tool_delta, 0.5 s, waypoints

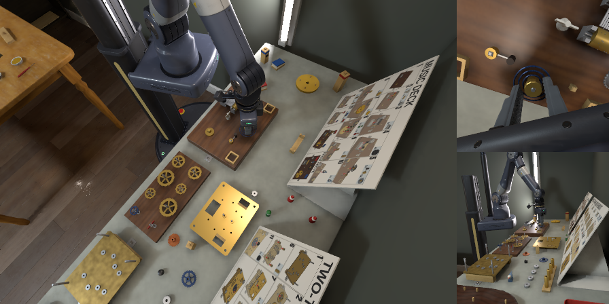R 14 656 400, 0 100 0, -3 0 100, 31. Base. Camera 720, -7 90 42, 100 8 0

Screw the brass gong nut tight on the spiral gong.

R500500499500500393500 B500500500
